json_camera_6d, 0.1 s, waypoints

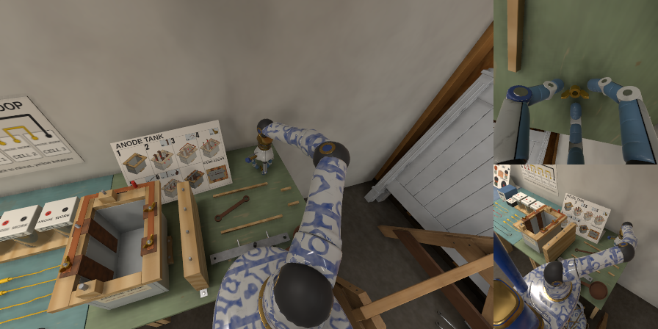R 79 19 1002, 0 67 75, -11 -74 66, 40, tips 0 -28 146, 24 14 147, -24 14 147. Base. Camera 773, 0 -67 -74
{"arm": {"position": [0.079, 0.019, 1.002], "rotation": [-0.994, 0.081, -0.068, -0.106, -0.741, 0.663], "gripper": 0.040, "thumb": [0.000, -0.028, 0.146], "index": [0.024, 0.014, 0.147], "middle": [-0.024, 0.014, 0.147]}, "base": [0.000, 0.000, 0.000]}

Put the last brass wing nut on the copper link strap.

{"arm": {"position": [0.078, 0.019, 1.002], "rotation": [-0.994, 0.081, -0.069, -0.106, -0.741, 0.663], "gripper": 0.026, "thumb": [0.000, -0.021, 0.146], "index": [0.018, 0.010, 0.147], "middle": [-0.017, 0.010, 0.147]}, "base": [0.000, 0.000, 0.000]}
